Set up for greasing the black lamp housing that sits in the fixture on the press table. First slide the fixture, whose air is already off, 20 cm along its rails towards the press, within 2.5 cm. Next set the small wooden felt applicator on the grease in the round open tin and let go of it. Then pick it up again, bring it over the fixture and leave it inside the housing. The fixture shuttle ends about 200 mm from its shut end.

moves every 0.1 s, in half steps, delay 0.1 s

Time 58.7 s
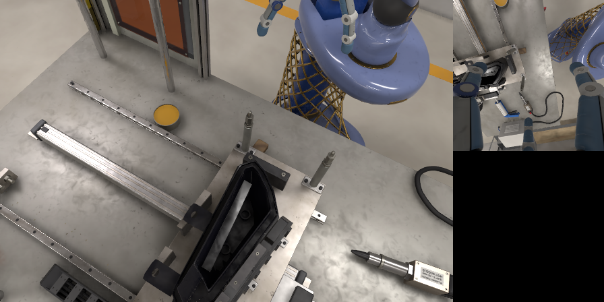C562 R538602366500600500597500525142t500418647i571541647m429541647e589577417

hold
R503500497500504500500t500506500i495497500m505497500
R505500493500508500500t500512500i490494500m510494500
R509500486500514500500t500511500i490494500m510494500
R511502482500520500500t500509499i491495499m509495499
R515502478500526500500t500506500i491495500m509495500
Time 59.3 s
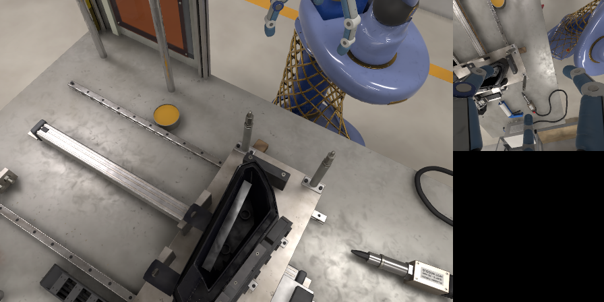C562 R539602364500600500599500515120t500432647i559534647m441534647e589577415

R520504474500530500500t500505500i490495500m510495500
R521506473500534500500t500506500i490494500m510494500
R518508473500536500500t500507500i490494500m510494500
R518508473499534499500t500508500i490494500m510494500
R518510473499534499500t500508500i490494500m510494500
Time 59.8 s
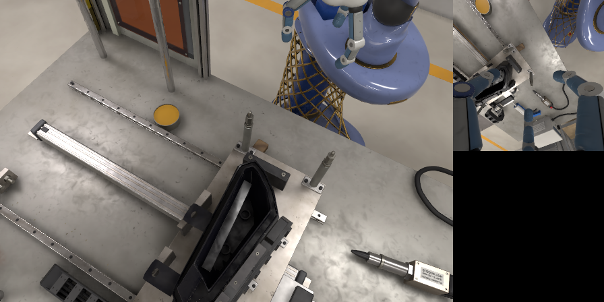C562 R544604356500600500599500483090t500442647i544525647m456525647e591578412

R517512474500534500500t500508500i490494500m510494500
R515514475500534500500t500508500i496497500m504497500
R515514478500536500500t500508500i495497500m505497500
R517514477500534500500t500511500
R517516477500534500500t500503500i494497499m506497499
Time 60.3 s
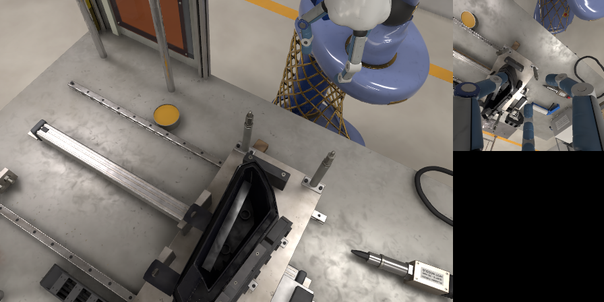C562 R549608349500600501587500451066t500456647i534519647m466519647e593579409

R515520478500534500500t500511498i484491495m516491495
R514522479500534500500t500504500i500501500m500501500
R514520479497534500500t500508499i496498499m504498499
R512522481497536500500t500499501i508504502m492504502
R511522482500536500500
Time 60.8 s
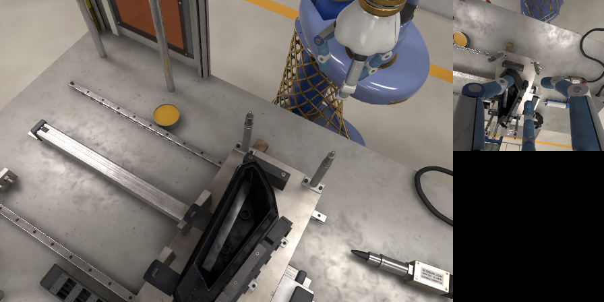C562 R553614343500600500566500425050t500465646i528516645m472516645e596579407

R511522482500534500500m495503501
R512524481500534500500
R512524484500534500500
R511526485500534500500
R509528486500534500500
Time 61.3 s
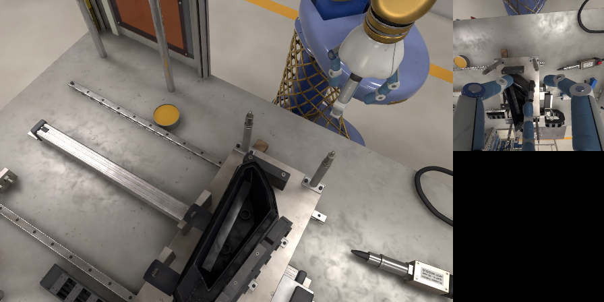C562 R556621338500600500537500407059t500462647i533518647m468519646e598579405

R509526486500534500500
R508528488500536500500
R508528488499536501500
R506528489499534501500
R505528490500534500500
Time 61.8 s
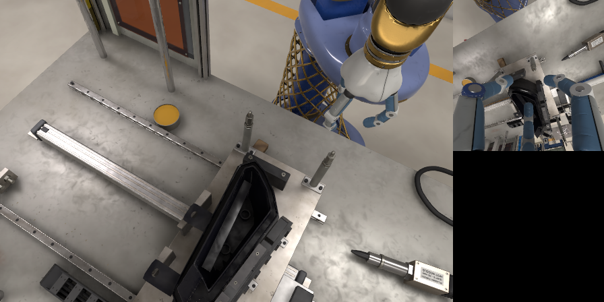C562 R558629335500600500504500400059t500462647i533518647m468519646e600579404

R505528490500534500500
R505530490499534499500
R505530493499534499500
R503530492500534500500
R502534493499536501500
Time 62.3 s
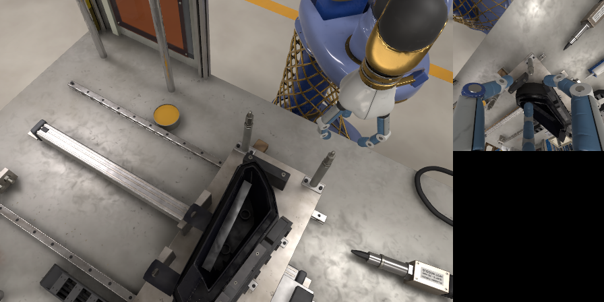C562 R559637333501600500471500404059t500462647i533518647m468519646e601580402

R503540494499536501500
R503538497500530500500
R501534499500526500500
R501528499500520500500
R501518499500514500500
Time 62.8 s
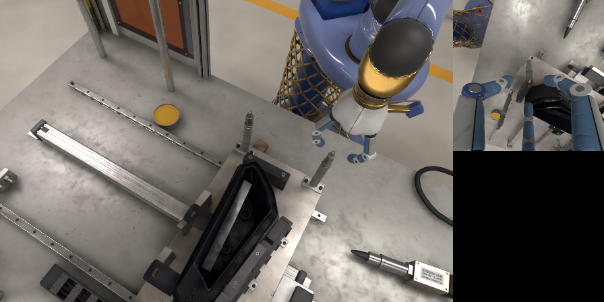C562 R559647332500600500446500416059t500462647i533518647m468519646e602580401

R500512497500510500500
hold
R500500500
hold
Rt500501500i499500500
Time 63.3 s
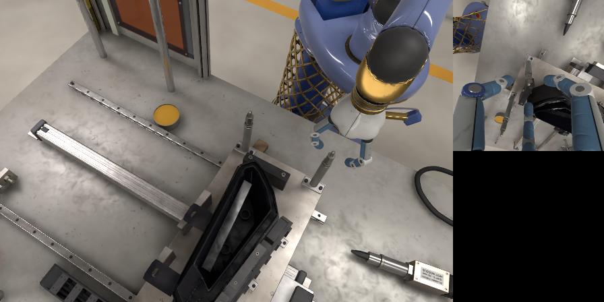C562 R559649331500600500442500419059t500462647i533518647m468519646e602581401

R500506500t500506500i496498500m504498500
R499516499
R499526499t500506500i496498500m504498500
R499536499t500505500i496498500m504498500
R499542499i496498500m504497500
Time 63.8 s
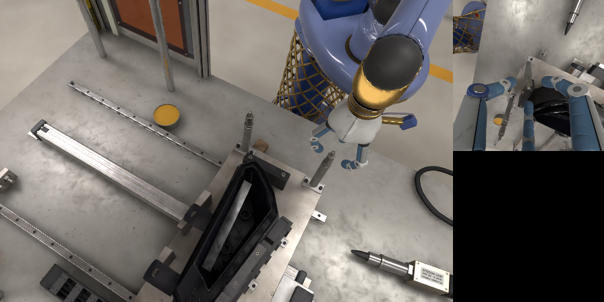C562 R559654331500600500442500418047t500470647i528516646m472516646e602581400

R500544500t500501500i499499500m501499500
R501542501t500505499i495497499m505497499
R501542501t500501500i498499500m502499500
R500540500t500503499i496498499m503498499
R499534499t500498500i500500501m500500501
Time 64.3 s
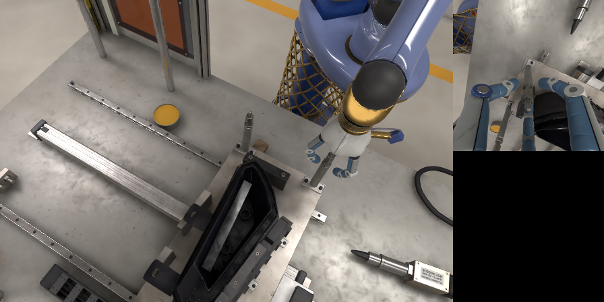C562 R559666331500600500442500418038t500474646i524514646m476514646e602583397

R500524500
R500516500
R500510500
hold
hold
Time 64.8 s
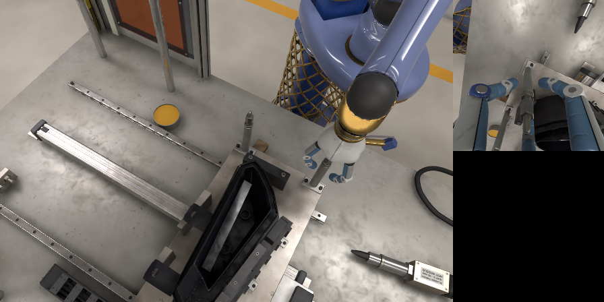C562 R559671331500600500442500418040t500472646i524514647m476514647e601584396

Ri499499500m501499500
Rt500504501i495497500m505497500
hold
Rt500505500i495497500m505497500
Rt500506500i495497500m505497500
Rt500506500i495497500m505497500
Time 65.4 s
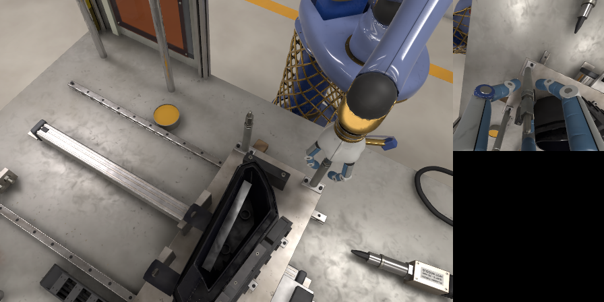C562 R559671331500600500442500418026t500478647i518510647m482510647e601584396

Rt500506500i494497500m505497500
Rt500506499i494497499
R500500500t500506499i494497499m501500499
Rt500502499i498499499m503498498
Rt500511494i487492492m516491491
Rt500517490i479487485m524486485
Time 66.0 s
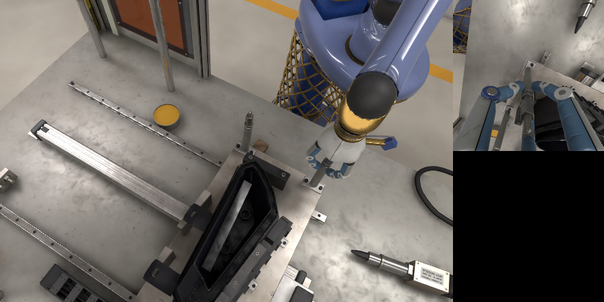C562 R559671331500600500442500418016t500484647i512507647m485509647e601584396

Rt500518490i479488485m524486485
Ri479488486
Rt500517491
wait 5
R500496500
hold
hold
R499496501
R496496501m522485486
R493496504
R491496505t500519490i478488485m523485485
R487498509t500521488i475487482m525484482
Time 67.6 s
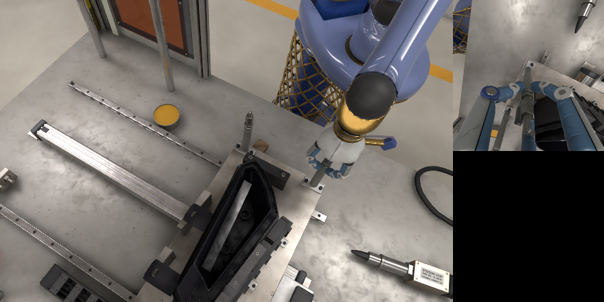C562 R559671331500600500442500418014t500484646i512506646m487508647e601584396

R483498511t500523486i472485479m527482479
R477496513t500524485i470484477m528482478
R471496518m529483477
R464496522
R462498524
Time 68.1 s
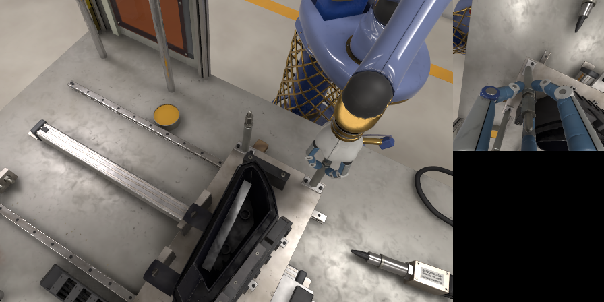C562 R557671332501600499442500418013t500485646i519506648m494506644e600583397

R465500524t500521488i459485474m518486484
R466502525t500514492i454486473m512489489
R466502528i453487472m510488490
R465502529
R465502529
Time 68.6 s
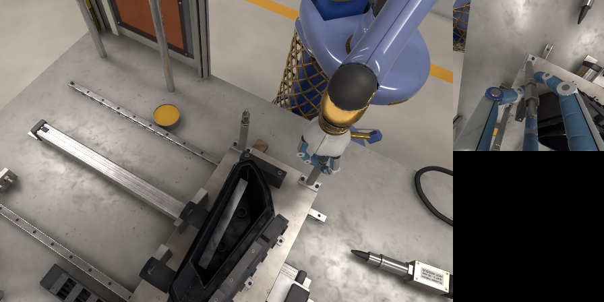C562 R551670334501600498442499418011t500495642i528502649m504505638e598583398

R465502529
R465502529
R466502528
R466502528
R466502528
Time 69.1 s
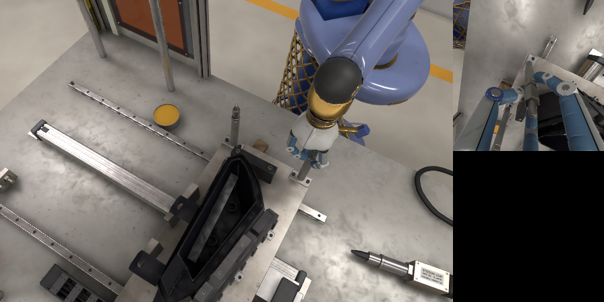C562 R546670338501600498442499418011t500495642i528502649m504505638e595584399

R465502529
R465502529
R465502529
R465502529
R465502529
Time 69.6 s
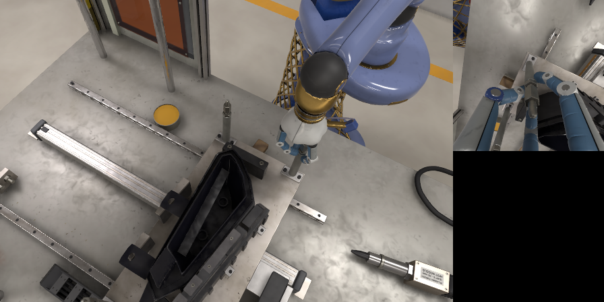C562 R541670341501600498442499418011t500495642i528502649m504505638e593584399

R465502529
R465502529
R465502529
R465502529
R466502528
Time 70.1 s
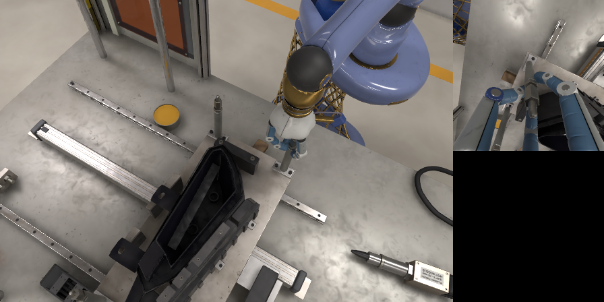C562 R535670344501600498442499418011t500495642i528502649m504505638e591585400

R466502528
R465502529
R465500529
R465500529
R465502529
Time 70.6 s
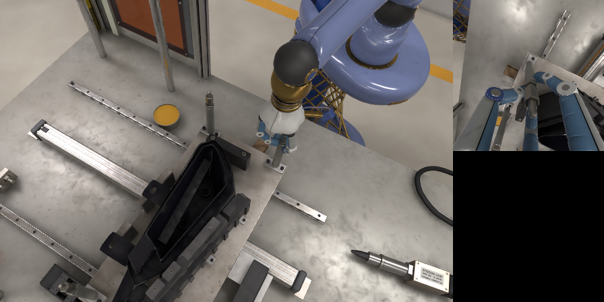C562 R530670347501600498442499418011t500495642i528502649m504505638e588585400

R465502529
R465502529
R465502529
R465502529
R465502529
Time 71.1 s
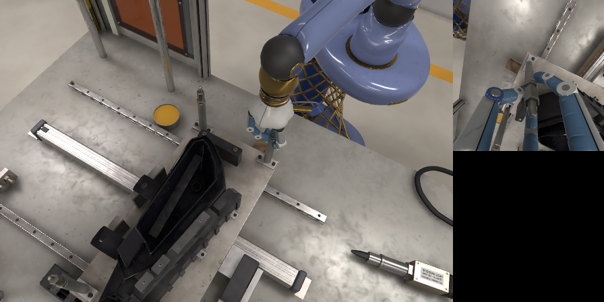C562 R525670350501600498442499418011t500495642i528502649m504505638e585586400

R466502528
R468502527
R470502527
R472502526
R476502524
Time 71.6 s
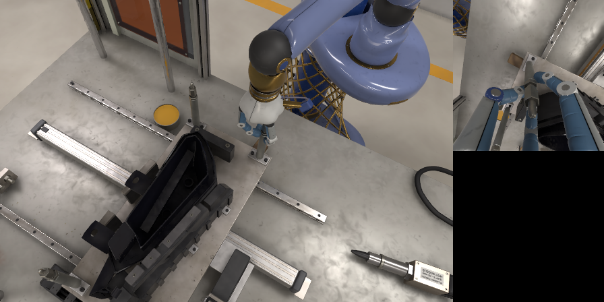C562 R520670353501600498442499418011t500495642i528502649m504505638e583587401

R478502523
R479502522
R481502520
hold
hold
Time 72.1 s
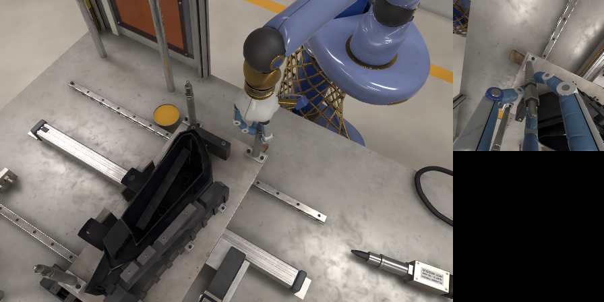C562 R519670354501600498442499418011t500495642i528502649m504505638e582588401

hold
R485502519
R481502520
R478502523
R475502526
R473502527
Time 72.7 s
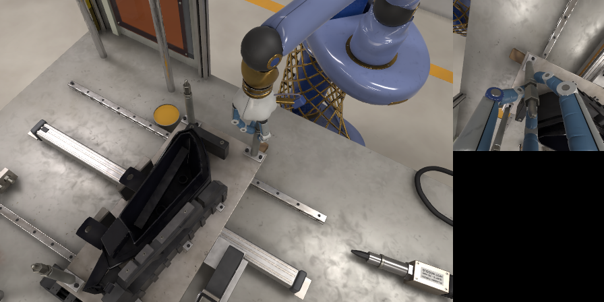C562 R517670355501600498442499418011t500495642i528502649m504505638e581588401

R473502527
R476502527
R476502527
R476502527
R475502529
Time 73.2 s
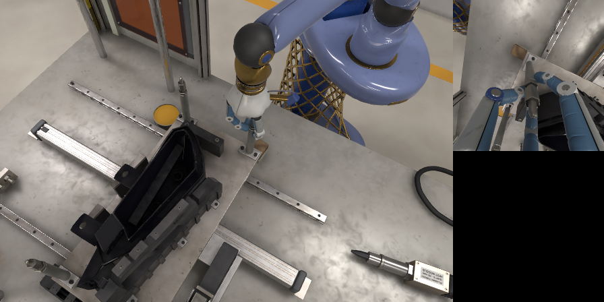C562 R514670357501600498442499418011t500495642i528502649m504505638e580589401

R476502527
R480502526
hold
R486502521
hold
hold
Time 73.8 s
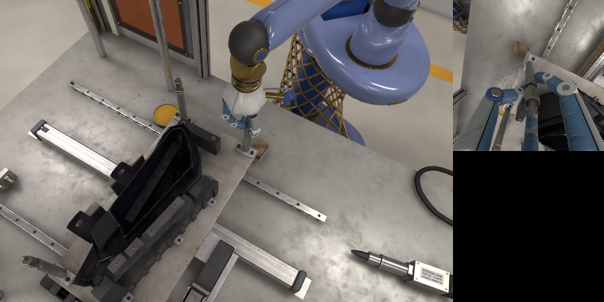C562 R512670358501600498442499418011t500496642i528503649m504505638e579589402

R489502521t500508494i459485477m508492493
R492502518t500493500i474493487m492501502
R495502515t500476505i496505496m474512508
R497502511t500471505i505510497m468514508
R500502506t500476503i504510497m472510505
R504502499t500489501i501508498m484504502
R510500493i498509499
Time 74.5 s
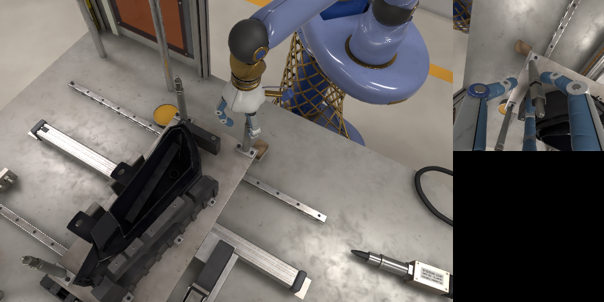C562 R512670359500600499442500419053t500465646i534514646m473517646e579589402

R510500491i498504500
R507500493i498501501
R506500495
R506498497
R504498499
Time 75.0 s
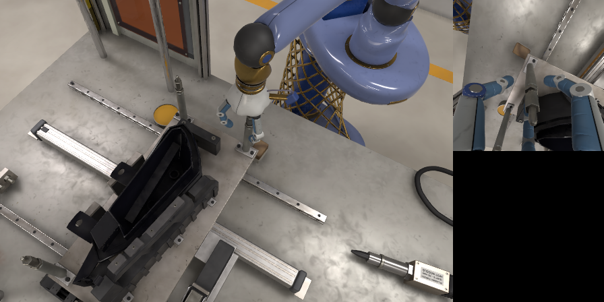C562 R514670357500600500442500418057t500464647i532519647m469518647e581588401

R504500499
R506500497
R506500497
R506500500
R506500500
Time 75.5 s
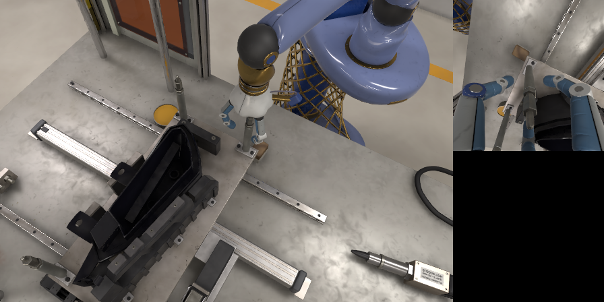C562 R516670357500600500442500418057t500464647i532519647m468518647e582588401

R506500503
R507498507
R508498509
hold
hold
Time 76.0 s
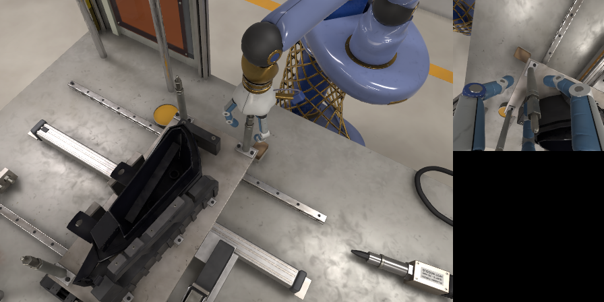C562 R518670358500600500442500418057t500464647i532519647m468518647e583586402

hold
R505500509
R513500518
R521500526499500501500
R525502531
